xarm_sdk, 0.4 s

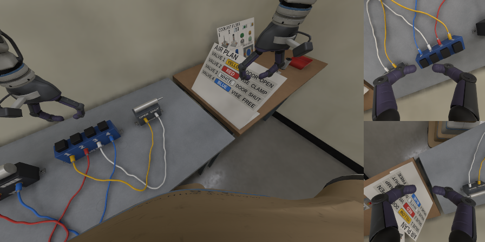R 380 -297 329, 1 0 -100, 0 100 0, 30, tips 0 -24 130, 0 23 130. L 380 299 254, 1 0 -100, 0 100 0, 30, tips 0 23 130, 0 -23 131. Base. Head -10 54. Camera 90 -13 567, 57 -10 -81, -18 -98 0
right.set_servo_cartesian([380.1, -297.4, 329.3, 180.0, 0.5, 179.9])
right.set_gripper_position(203)
right.move_thumb(0.0, -23.8, 129.9)
right.move_index(0.0, 22.9, 130.1)
left.set_servo_cartesian([380.4, 298.6, 254.5, -179.9, 0.4, 179.9])
left.set_gripper_position(201)
left.move_thumb(0.0, 23.3, 130.3)
left.move_index(0.0, -23.1, 130.7)
base.move(0.0, 0.0, 0.0)
head.move(-10.1, 54.1)

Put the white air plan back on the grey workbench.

right.set_servo_cartesian([379.8, -297.3, 329.5, 179.9, 0.5, 179.9])
right.move_thumb(0.0, -24.4, 130.2)
right.move_index(0.0, 22.8, 130.2)
left.set_servo_cartesian([379.9, 298.4, 254.7, -179.9, 0.4, 179.9])
left.move_index(0.0, -23.2, 130.7)
base.move(8.6, -9.0, 9.8)
head.move(-10.0, 54.1)
